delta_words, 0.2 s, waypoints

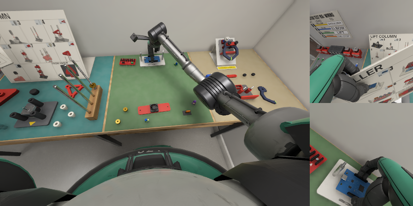R -18 430 572, -2 100 0, -12 0 99, 47, tips 14 14 124, 23 76 125, 7 76 125, -10 43 56, -22 42 51. L -653 -11 170, 26 96 10, 67 -11 -73, 0, tips 16 -35 124, 21 -47 125, 5 -48 123, -13 -47 122, -28 -49 109. Base. Head -6 56. Camera 1312, 1 87 49, 100 -1 0

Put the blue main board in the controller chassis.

R down 1 near 1 tipaway 0 close 14t500507499i500496499m500496499r500500500l501499501 L up 1 tipaway 0 open 1t503479492i497517491m500503498r500502498l500499500 B501500501 E500496
